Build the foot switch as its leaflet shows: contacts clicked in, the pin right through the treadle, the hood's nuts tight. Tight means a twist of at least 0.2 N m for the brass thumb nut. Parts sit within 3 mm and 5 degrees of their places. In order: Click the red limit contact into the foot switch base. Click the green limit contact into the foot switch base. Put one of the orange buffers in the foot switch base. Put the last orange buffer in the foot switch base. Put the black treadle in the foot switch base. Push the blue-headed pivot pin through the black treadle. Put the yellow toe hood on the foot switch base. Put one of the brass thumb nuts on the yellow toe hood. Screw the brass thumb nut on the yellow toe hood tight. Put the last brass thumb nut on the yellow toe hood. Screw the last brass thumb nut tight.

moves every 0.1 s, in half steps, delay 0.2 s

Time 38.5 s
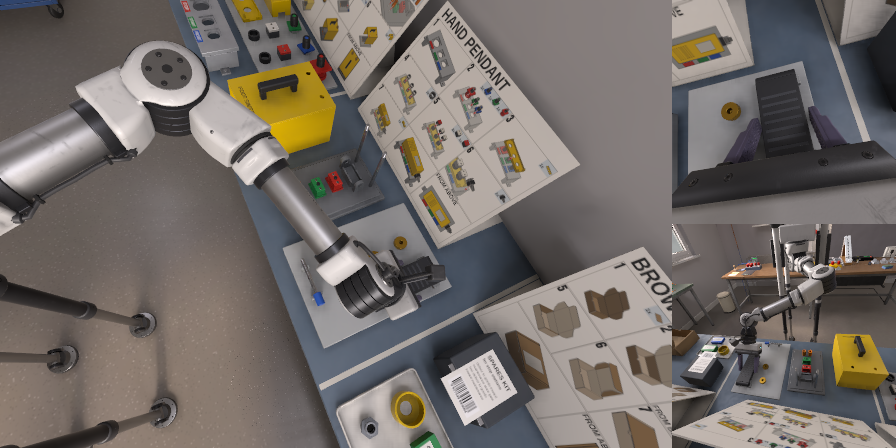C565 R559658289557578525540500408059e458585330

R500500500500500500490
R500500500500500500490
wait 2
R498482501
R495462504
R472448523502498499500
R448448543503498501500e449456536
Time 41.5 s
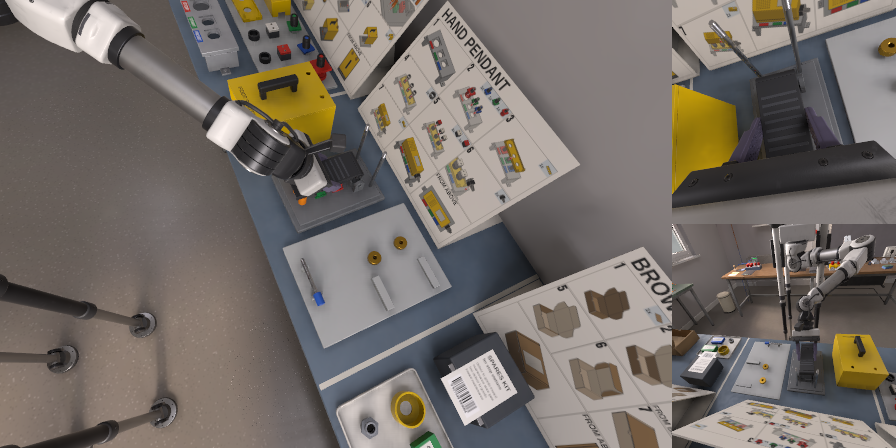C565 R517647343553578535543511410057e407567350

R503510497
R501512497495502498500
R500512500492502495500
R498514501486500492500
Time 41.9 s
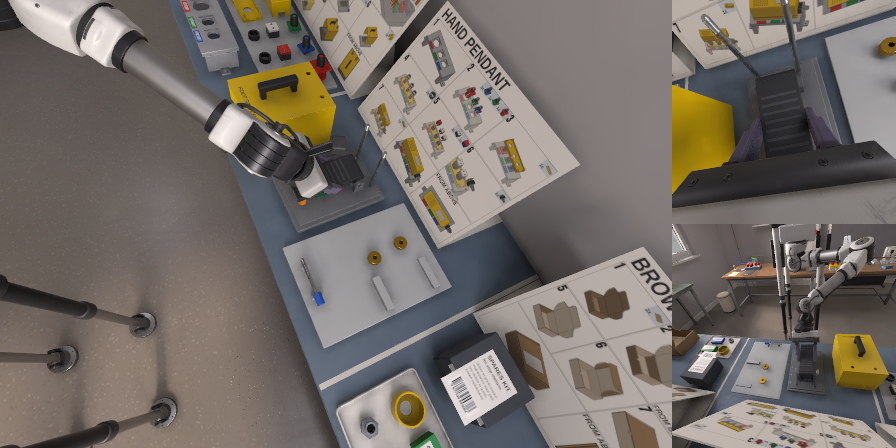C565 R518649343553578534543509410057e407569350

R498514501487500494500
R499514503492500496500
R500512500
R500510500
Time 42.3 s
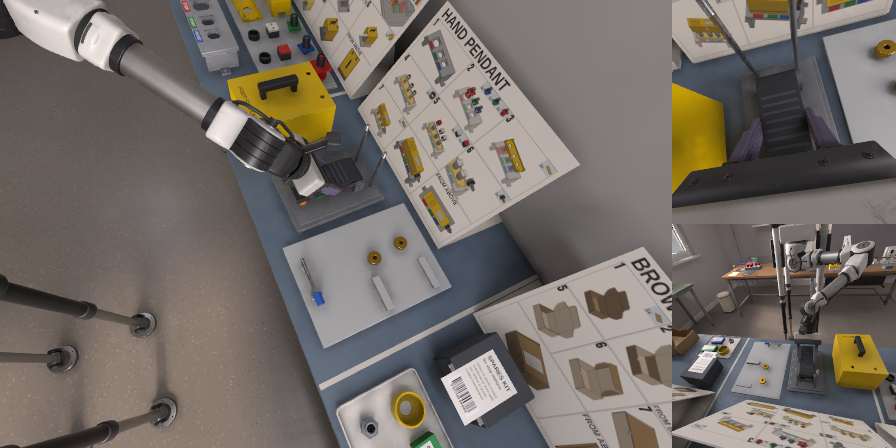C565 R518652343556578526543500410057e403573351

R500506500
hold
R500502500
hold
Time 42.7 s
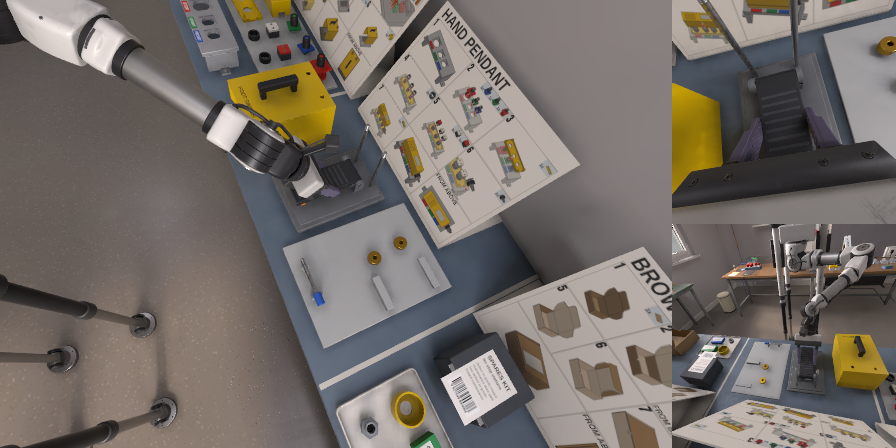C565 R518654343557578527543500410057e403575352

hold
R500502500500500500512
hold
hold
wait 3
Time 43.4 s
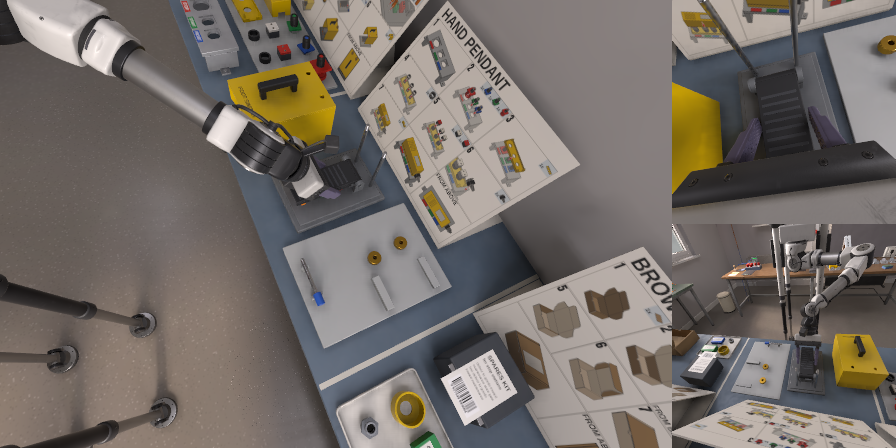C565 R518654343556578527543500410069e403575352

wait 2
R495482498
R488462490501502502500e486460497
R481442471509516507500e492432490
R478436446520530514460e501416485
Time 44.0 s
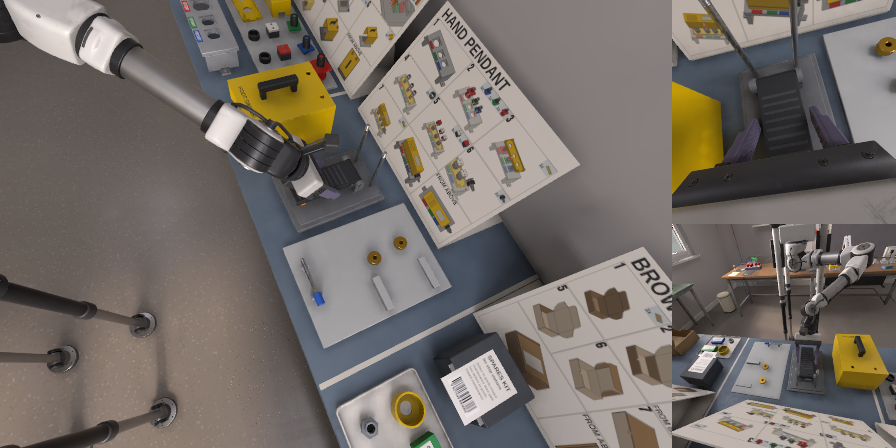C565 R516650342556578527543500409069e402572351

R481448420529544519460
R486468401532554522460e530450484
R493486391535560525500e544488492
R495496391538564526467e555500494
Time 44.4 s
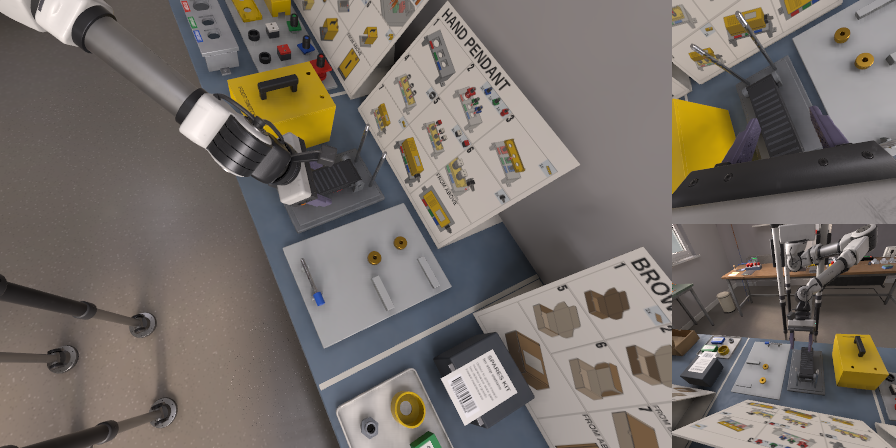C565 R512639327555580525514521403061e404557348

R497502390538568528500e569504491
R499506389538568528500e577508490
R501510389538566526500e586508485
R502514390534564523500
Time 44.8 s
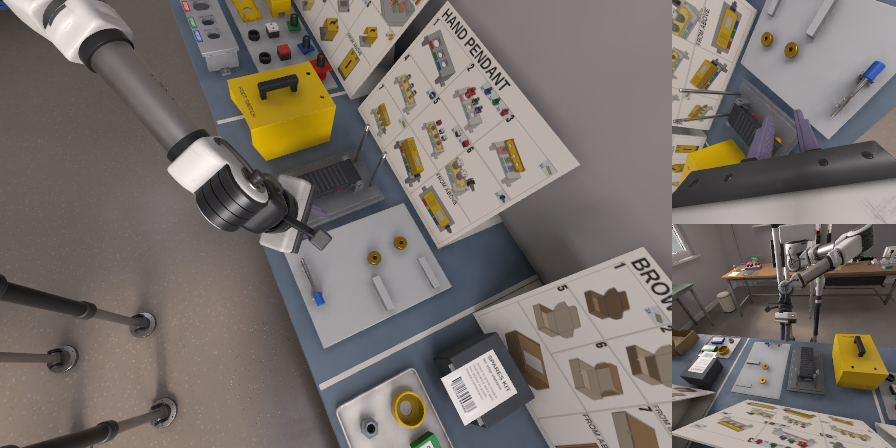C565 R511639304551583523464545418028e418558346

R503518394530560523500e596500466
R504524402527552520500e591520470
R505530428518538515500e572526475
R505530457512524508500
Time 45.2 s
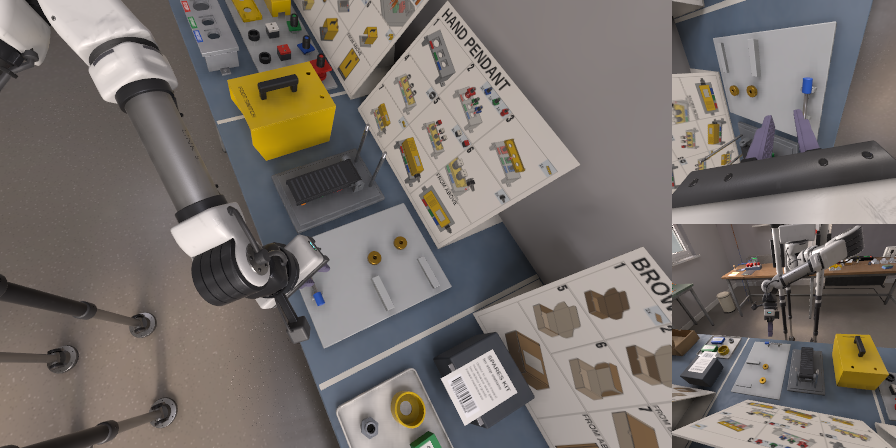C565 R512642285547585522431552450028e432557341

R504518483
hold
hold
R500500500
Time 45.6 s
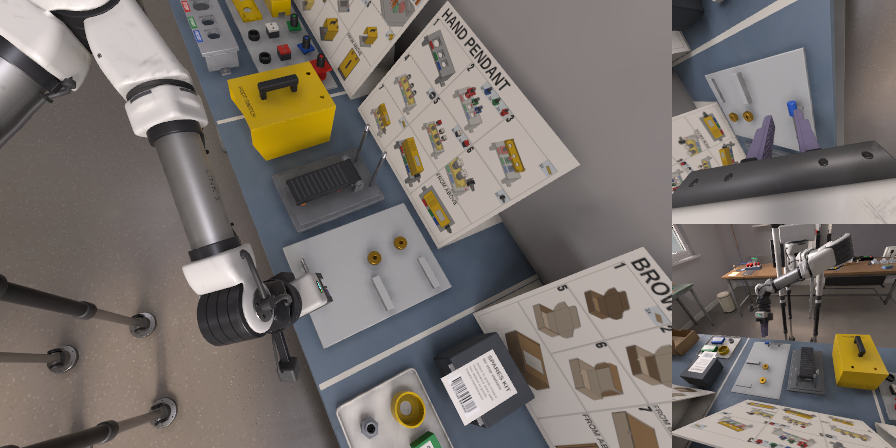C565 R512647277546586522422551465028e444561337

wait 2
R504518500498502501500
R509536501
R510544505497502499500
R510540505
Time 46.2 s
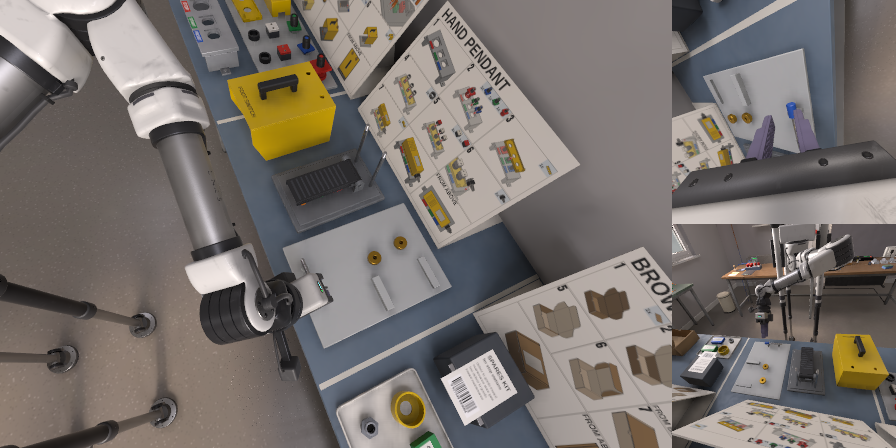C565 R513649277546586521421550465028e444562337

R508532505
R505524502500500500472
R503514501
R503506501
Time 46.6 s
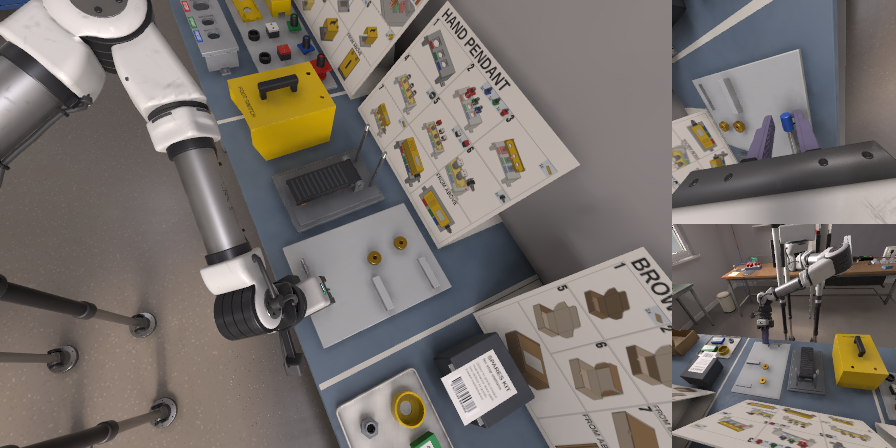C565 R515657277547586520421551465028e446568338

hold
R500500500
hold
hold
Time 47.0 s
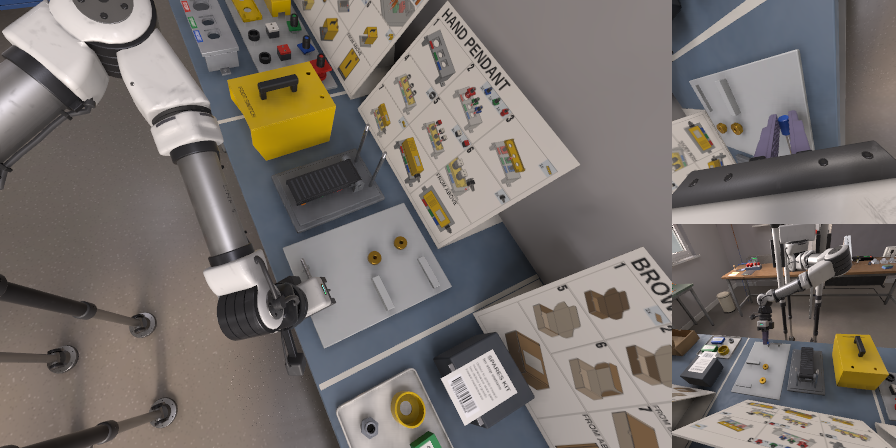C565 R515658277547586520421551465014e446570337

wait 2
R500480500
R507460506
R529452532
R555460561501498497500
R573476580502498495500
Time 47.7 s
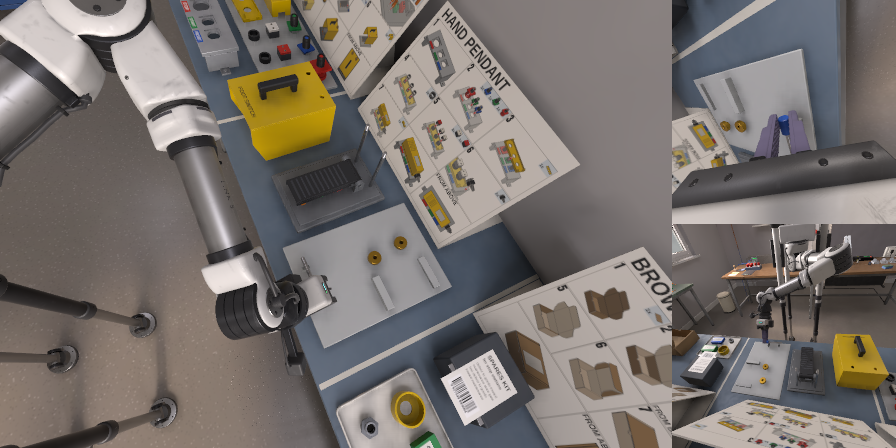C565 R516653278547586520421551465014e444565338

R579492586502498495500
R579500586502498495500
R577504586502498495500
R574512590504498494500
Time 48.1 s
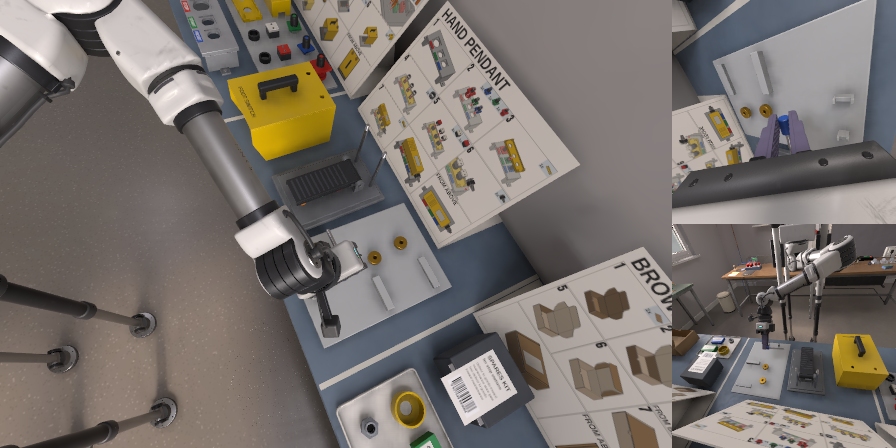C565 R531649295548585522423553464014e441565339

R565518587504498494500e510518498
R542522567
R521522545
R507516523
